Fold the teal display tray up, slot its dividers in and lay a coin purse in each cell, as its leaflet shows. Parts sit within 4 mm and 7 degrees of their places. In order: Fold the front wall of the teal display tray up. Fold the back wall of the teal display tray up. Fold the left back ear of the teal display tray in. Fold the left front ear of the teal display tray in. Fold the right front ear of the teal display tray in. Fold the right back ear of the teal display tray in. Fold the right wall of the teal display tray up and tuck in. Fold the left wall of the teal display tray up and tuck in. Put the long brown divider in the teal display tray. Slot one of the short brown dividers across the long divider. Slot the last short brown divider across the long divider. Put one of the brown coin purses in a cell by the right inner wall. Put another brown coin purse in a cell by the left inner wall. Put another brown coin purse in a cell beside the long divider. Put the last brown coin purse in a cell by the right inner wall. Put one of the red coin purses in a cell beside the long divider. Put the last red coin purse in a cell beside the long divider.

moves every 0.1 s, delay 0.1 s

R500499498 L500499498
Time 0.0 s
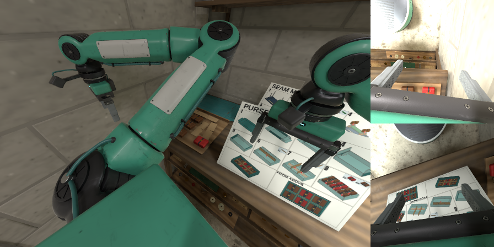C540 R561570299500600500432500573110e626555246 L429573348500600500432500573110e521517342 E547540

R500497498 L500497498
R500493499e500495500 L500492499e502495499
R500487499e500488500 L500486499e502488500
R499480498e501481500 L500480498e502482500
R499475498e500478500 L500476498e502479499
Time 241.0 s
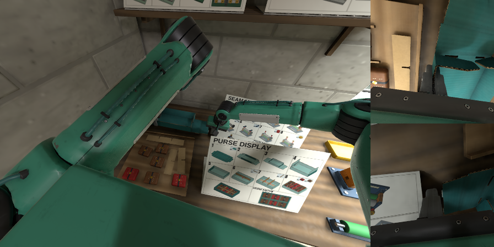C550 R542652360490598517404487523000e615560299 L456650375501600506523494597002e502528325 E517549

hold
R499501498
hold
hold
R498504499500500501500
R497509499500500502500
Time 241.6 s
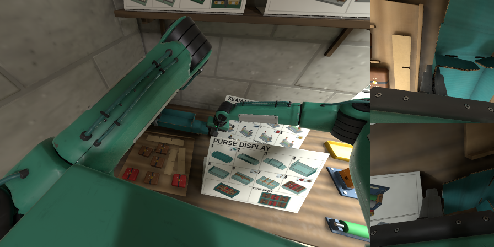C550 R542654360490598517404486523000e614561299 L456651375501600506523494597002e501528326 E517549

R496512498501500503500
R496512499
R496509499
R495506500
R495500502 L499502499
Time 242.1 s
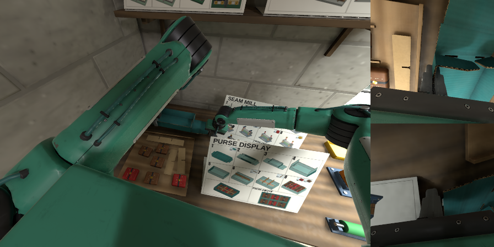C550 R540659360487598517404483523000e614565299 L456651375501600506523494597002e501528326 E517549

R496496503 L499505499
R497494503 L500507499
R497495503500500501500 L500507499
R496495504 L500508499
R495494504501500502500 L501509499
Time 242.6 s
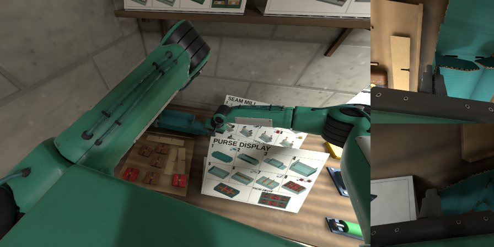C550 R538659362487598517404483523000e612566300 L456654375501600506523494597002e501530327 E517549

R493493504501500503500 L501510499
R492493503 L501510498
R493495501 L501506498
R495497500501499501500
L502500499
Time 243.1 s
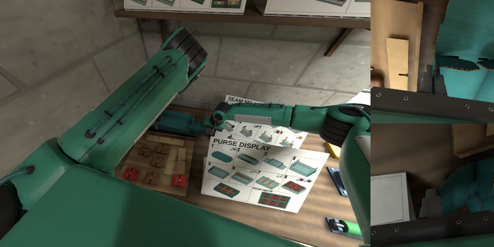C550 R536656364484597518405480523000e611565301 L456659375501600506523493597002e500534328 E517549

R498499498
hold
R495498499 L502502499
R492497500 L502505499
R490496501 L502506499
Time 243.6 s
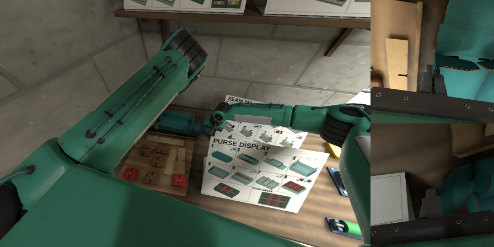C550 R536656364484597519405480523000e611566301 L456659375501600507523493597002e500534329 E517549

R490496501 L503506499
R490496500 L503506499
R489496500500500501500 L503506499
R489497499500500502500 L502507498
R489497499 L502507498
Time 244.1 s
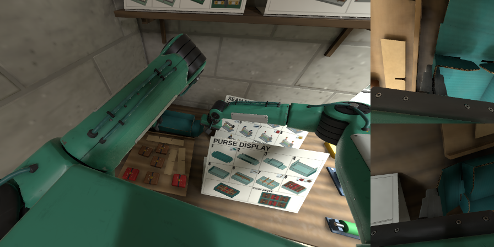C550 R531654365484597519405479523000e609565302 L456663376501600507523493597002e499537330 E517549

R489497499500499502500 L501506499
R488497500e492500504 L501505499
R488498500501500502500 L501505498
R488498500 L501505498
R492498500 L501503498
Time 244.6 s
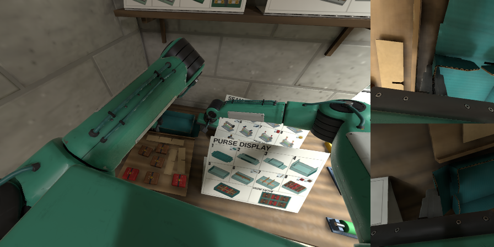C550 R526652366481596519405477522000e606565303 L456666376502600507523493597002e499539331 E517549

R496499499
hold
hold
R499504502498499499500
R498509504496499497500
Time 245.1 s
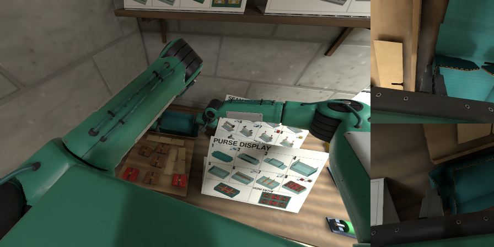C550 R524652366480596519406476522000e605565304 L457667376503600506523493597002e498539331 E517549

R495512504496500496500
R493513503498500496500
R493514502499500496500
R493515501499500495500
R494515501499500495500
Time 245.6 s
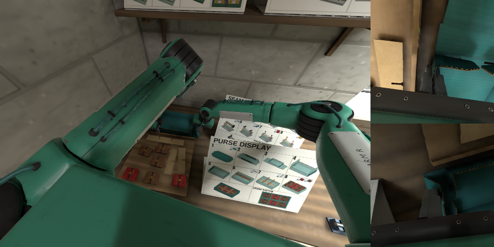C550 R522658368486598514404483523000e598568307 L457667376503600506522493597002e498539331 E517549

R495514500499500495500
R498513499499500495500e483505504
R499511499499500495500
R500509499500500496500
R501508499500500497500
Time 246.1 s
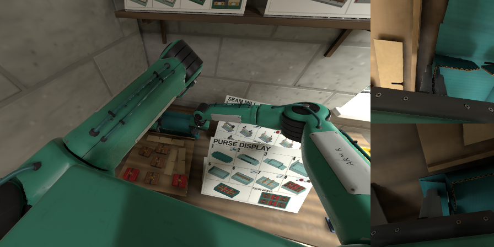C550 R520665369495599512403492523000e589572309 L457668376503600506522493597002e498540332 E517549

R502505498
hold
hold
L499500499
hold
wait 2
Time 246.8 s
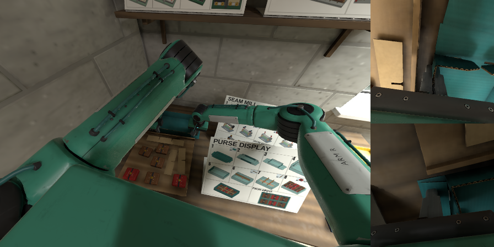C550 R519667369497599512403494523000e587573310 L457668376503600506522493597002e498540332 E517549

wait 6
R505491499500500501500
R508481499500500503500
R509477499501500504500
R508480498501500504500
R507482498501500504500e515491496
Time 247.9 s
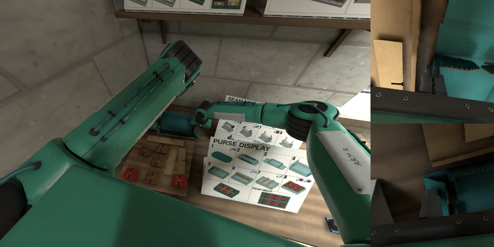C550 R522660368492599512403490523000e593570308 L457668376503600506522493597002e498540332 E517549

R505482498501500505500
R502480498502500506500
R497478499502500506500
R497485499501500504500
hold
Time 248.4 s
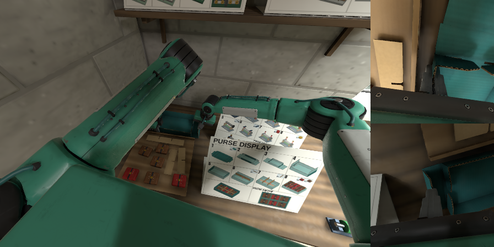C550 R523650368483597515405480522000e601564306 L457667376503600506523493597002e498539332 E517549

hold
hold
hold
R500499499
R498499500500500501540
R495498501500500501540
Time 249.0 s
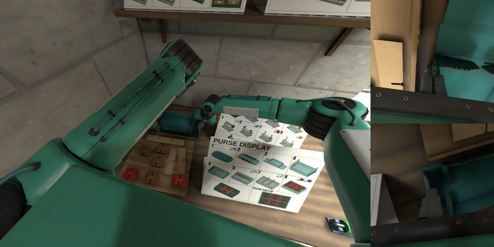C550 R523649368482597515405479522000e602564306 L457667376503600506523493597002e498540332 E517549

R493497501501500502540
R492496501501500502540
R492497501501500502539
R492497502501500503500
R494501502
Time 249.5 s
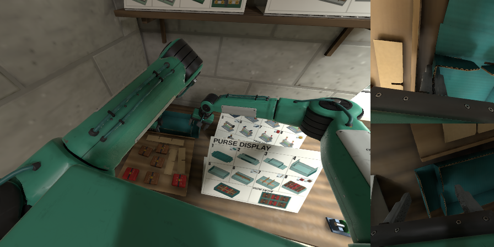C550 R519648369479596516406476522085e600565306 L457667376503600506523493597002e498540332 E517549

R496508500e494505502
R497513499
R497515499
R498515499
R499515499
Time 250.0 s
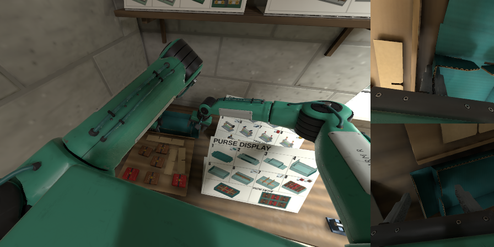C550 R517654370478596516406474522085e598568307 L457667376503600506523493597002e498540332 E517549

R499514499
R498514499
R498514500
R499516500
R499513499
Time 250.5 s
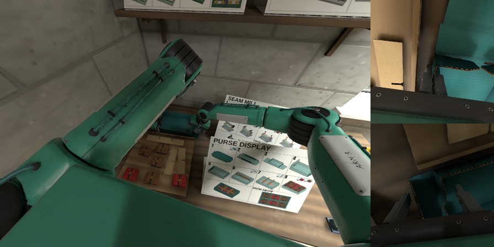C550 R516662370478596516406474522085e596574307 L457667376503600506523493597002e498540332 E517549

R500506499
hold
hold
R498500499e496500501
R496501499
R494500500
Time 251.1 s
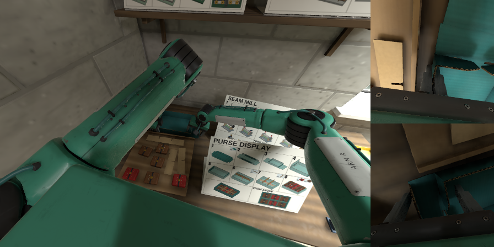C550 R516665370478596516406474522085e595576307 L457667376503600506523493597002e498540332 E517549

R495499500
R495496500
R496492500
R494488500
R492486501
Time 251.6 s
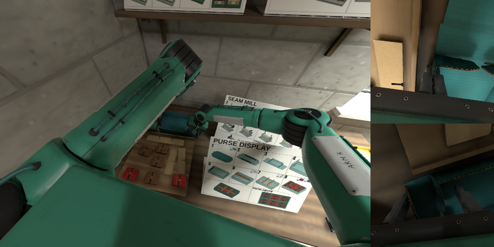C550 R514665371478596516406475522086e593576308 L457668376503600506523493597002e498540332 E517549

R491486501500500502500
R489486501501500503500
R488488501501500503500
R486489502501500503500
R485491502501500503500e491499503
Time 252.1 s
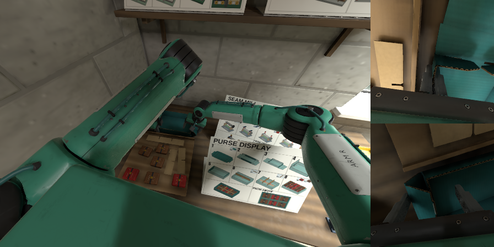C550 R510658372476596516406473522086e592573308 L456667376503600506522493597002e498540332 E517549

R486493502501500503500
R487495502
R489497501
R492498500
hold
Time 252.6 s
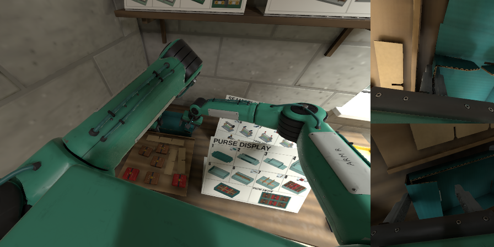C550 R504656373474595517407470522086e588572310 L456667376503600506523493597002e498540332 E517549

R498499499
hold
R499499499500500502500
R499497499502500508500
R500495499503500513500
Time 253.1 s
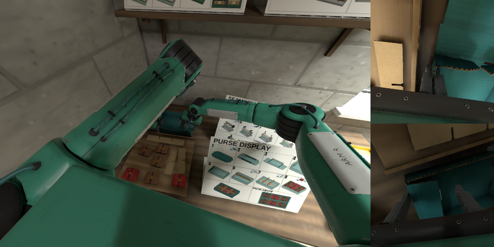C550 R503655373473595517407470522085e587573310 L457668376503600506523493597002e498540332 E517549

R500496499502500510500
hold
R498498499501500502500
hold
hold
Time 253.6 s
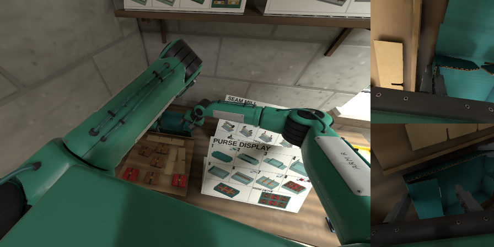C550 R503654373462591519411459521086e594576307 L456667376503600506522493597002e498540332 E517549

R501500498500500501497
R503501498
R505502497500500500497
R507503497500500500497
R508504497500500500497e505501498
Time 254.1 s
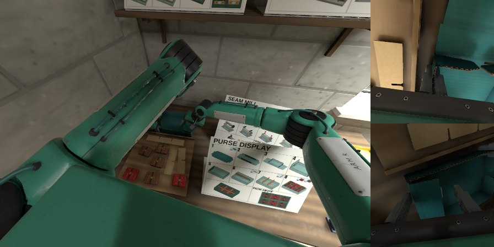C550 R505655373462590519412458521082e595576307 L457668376503600506523493597002e498540332 E517549

R508503497500500501497
R504501498501500501497
R502500498501500500497
R500499499500500500497
R500499499500500500497
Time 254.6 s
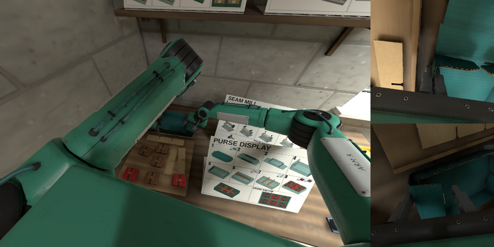C550 R507656372462590520412458520074e597576306 L457667376503600506523493597002e498539331 E517549

R500499499500500500497
R500499499500500500497
R499498499500500500497
R499498499500500500497
R500499499500500500497
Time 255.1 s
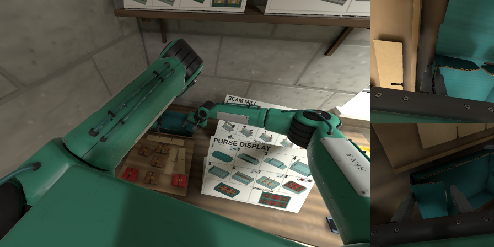C550 R508656372462590519411458521068e597576306 L457667376503600506523493597002e498539331 E517549

R500499499500500501497
R500499499500500501497
R500499499501500500497
R500499499501501500497
R499499499500500500497
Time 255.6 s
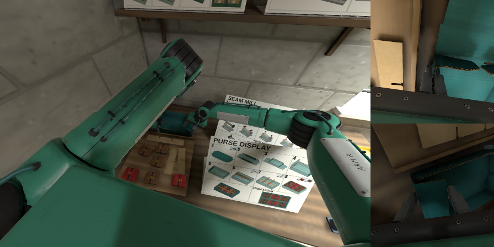C550 R508656372462590520412458521061e597576306 L457667376503600506523493597002e498539331 E517549

R499498499500500500496
R495496500500500500496
R490494501500500501505
R490494501
R493495500501501502505
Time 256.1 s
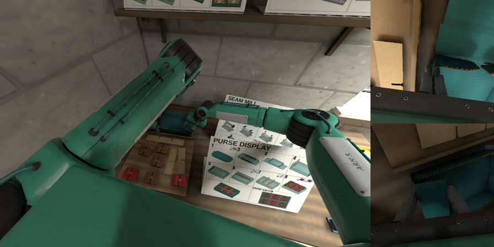C550 R507656373463591519411459521060e596576306 L456667376503600506523493597002e497539332 E517549

R497496499501501502505
R499497499
hold
R499498499
L501500498
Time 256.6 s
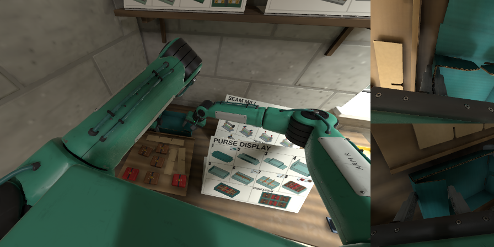C550 R506655373463591520411459521060e596576307 L456667376503600506523493597002e497539332 E517549

R499498499
R499498499
R499498499
R499498499
R499498499
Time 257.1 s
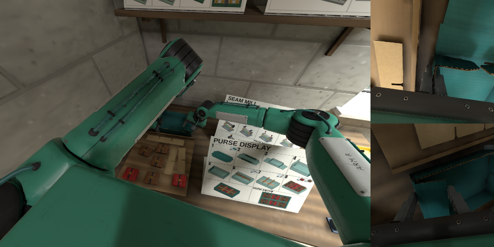C550 R507656372463591520411459521060e596576306 L456667376503600506523493597002e498539331 E517549

R499498499
R500498499
R500498499
R500499499
hold
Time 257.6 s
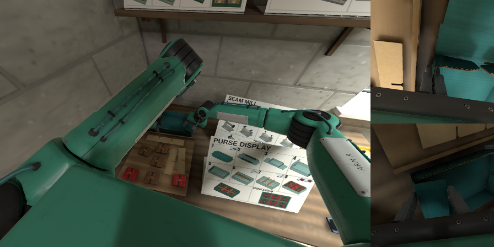C550 R508656372462591520411459521059e597576306 L457667376503600506523493597002e498539331 E517549

R499498499500500501500
R499498500500500501505
hold
R498498499
hold
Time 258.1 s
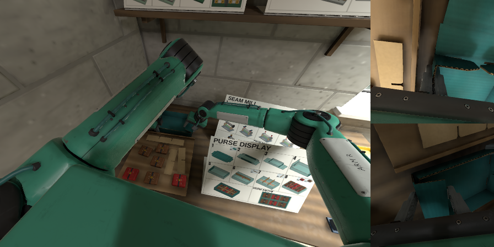C550 R508656372463591519411459521059e597576306 L457667376503600506523493597002e498539331 E517549

hold
R497498499500500498500
R496498500499500495500
R495498500498500493500
R495498500498501493500e481492507
R495499500499501492500
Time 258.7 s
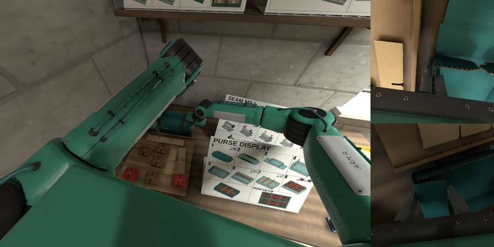C550 R507656372469594518408466521058e593574308 L456667376503600506523493597002e498539331 E517549

R496500499499500492500
R496501499498500492500
R496500500498500492500
R497501500498500493500
R498501499499500494500
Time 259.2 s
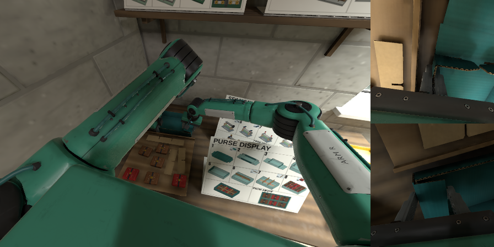C550 R506658373485598514404482522058e583571311 L456667376503600506523493597002e498540332 E517549

R499502499499500495500
R499503499499501496500
R500505499499501496506
R500506499500501497500
R500508499500500498500
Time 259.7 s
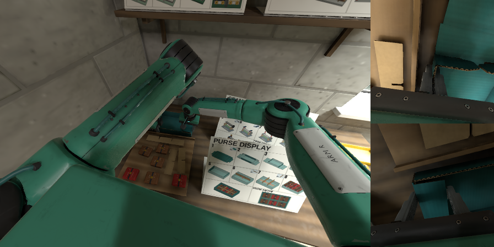C550 R506659373496599512403493523057e576570312 L457667376502600506523493597002e498540332 E517549

R500509499499500498500
R499509500
R499508499500501499506
R500507499500501498500
R500508499
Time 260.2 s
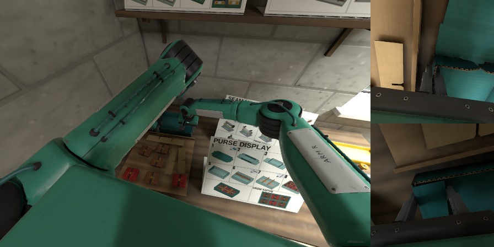C550 R506661373501599510403499522056e573572313 L457667376502600506523494597002e498540332 E517549

R500507499500500500506
R501506499
R501507499501501500506e496503500
R501508499
R500505499500501501506
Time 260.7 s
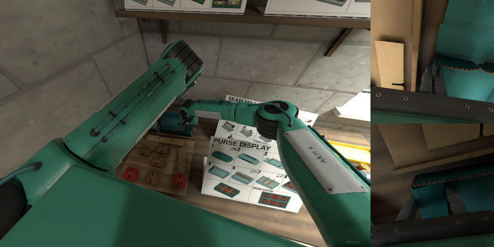C550 R507664373503599510403501522053e571573313 L457668376502600505522494597002e498540332 E517549

R500503500500500501506
hold
hold
R500504499501501501504 L501499499501501501522
R501507499 L500498499
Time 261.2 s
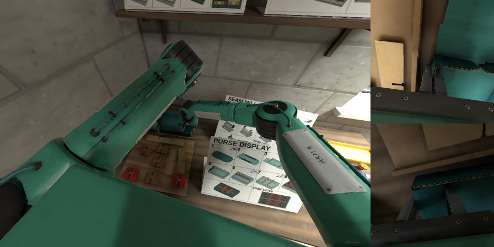C550 R507665373503599510403501522052e571573313 L457668376502600505522494597002e498540332 E517549

R502508499 L500497499
R502507498500500501504
R503504498500500500504
R503502498500500500504
R503500498500500500504
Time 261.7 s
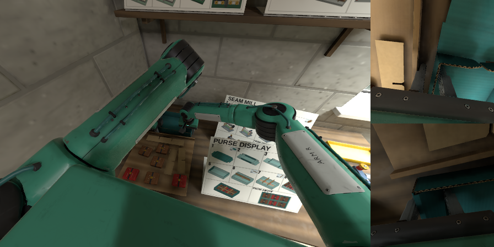C550 R507667372503599510403501523044e571575312 L457667375502600506523494597024e499540331 E517549

R503498498500500500504
R503497498500500500504
R503497498500500501504
R504497498500500501504
R504497498500500500504
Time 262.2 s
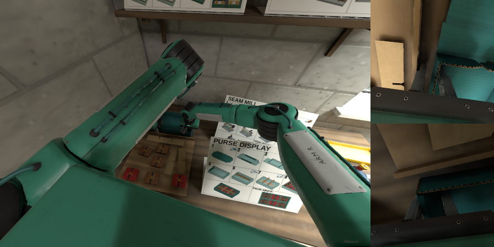C550 R509667372503599510403501523033e573574312 L457667375502600506523494597024e499540331 E517549

R504498498500500500504
R503499498500500500504
R504500498500500499504
R504500497500500499504
R504499497
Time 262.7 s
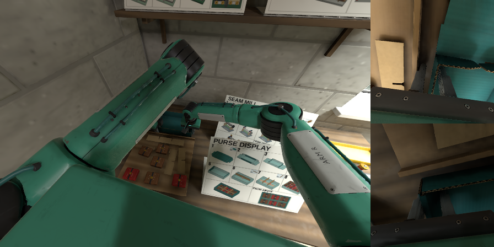C550 R510667372502599511403499523026e575574312 L457667375502600506523494597024e499540331 E517549

R504499498
hold
hold
hold
hold
hold
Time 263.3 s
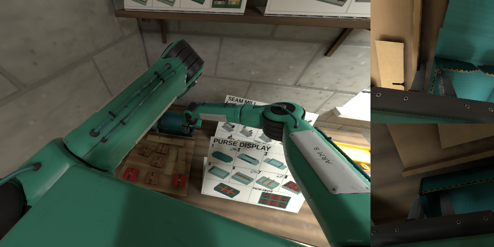C550 R511667371501599511403499523025e577574312 L457667375502600506523494597024e499540331 E517549

R501500498499500499504
hold
hold
hold
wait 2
R501500499499500498490
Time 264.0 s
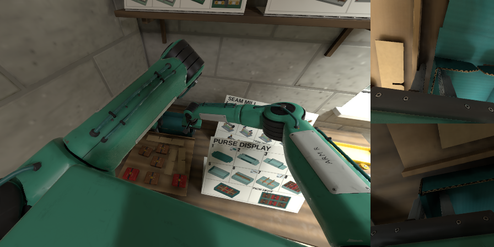C550 R511667371501599511403499523025e577574311 L457667375502600506523494597024e499540331 E517549

hold
R502500498500500498490
R501500498500500498490
R501499499499500498491
R500499499499500498492
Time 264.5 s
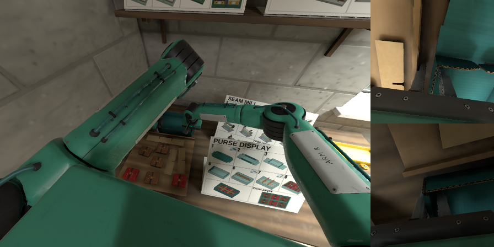C550 R512667371501599511403499523015e577574311 L457667375502600506523494597024e499540331 E517549

R501499499500500499493
R501499499500500499495
R501499499500500499495
hold
hold
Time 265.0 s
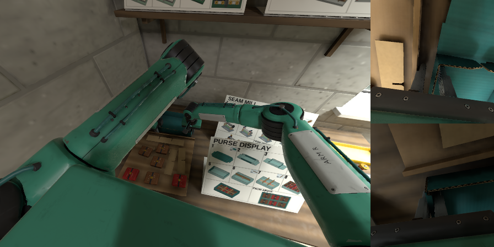C550 R512667371503599510403501523009e576574312 L457667375502600506523494597024e499540331 E517549

hold
hold
R500498499
hold
R500498498
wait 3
R500500499500500501505
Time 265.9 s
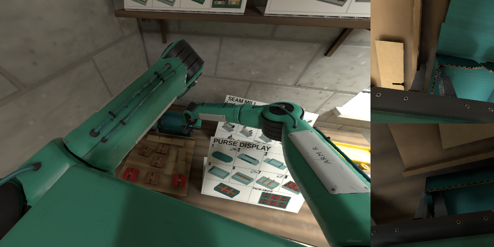C550 R512667371503599510403501523008e576574312 L457667375502600506523494597024e499540331 E517549

R500502499
R500503499
R500503499
R500503499
R501504499
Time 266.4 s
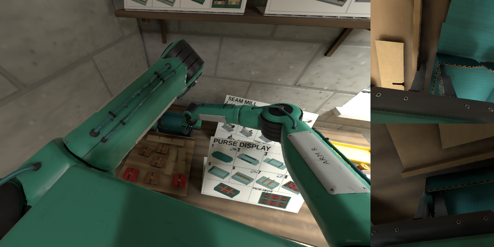C550 R512668372502599510403500523009e576575312 L457667375502600506523494597024e499540331 E517549

R501506498
R501508498
hold
hold
hold
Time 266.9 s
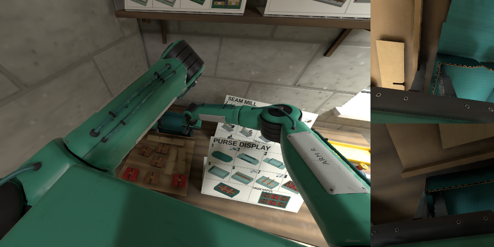C549 R512668372502599510403500523009e576575312 L457667376502600506523494597024e499540332 E517549

hold
R501509499e494504500
R501510499
R501511499
R501512498
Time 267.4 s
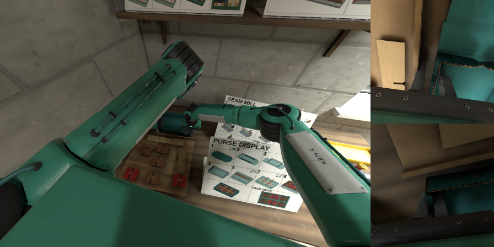C549 R512669373502599510403500523009e575575313 L457668376502600506523493597024e499540332 E517549

R501513498
hold
hold
R501512498500500499507
R501511499
hold
R501510499
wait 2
R501504498
